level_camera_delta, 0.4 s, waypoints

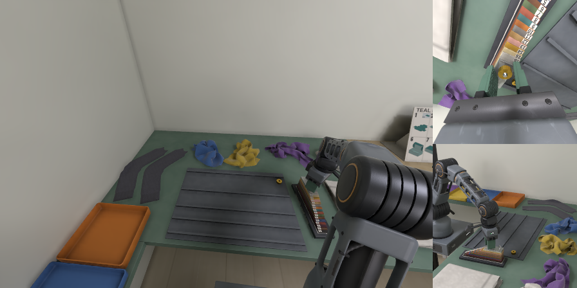R 393 524 428, 0 100 0, -80 0 -60, 32. Base. Camera 628, 0 60 80, 100 0 0

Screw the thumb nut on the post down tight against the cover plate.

R501500500500399500500 B500500500
